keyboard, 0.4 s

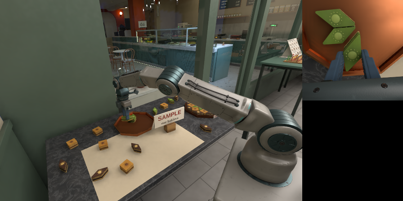R -184 484 779, 0 100 0, 57 -1 -82, 30. Base. Camera 1415, -3 44 90, 100 6 0

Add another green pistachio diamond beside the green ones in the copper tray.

> f21 w1 x4
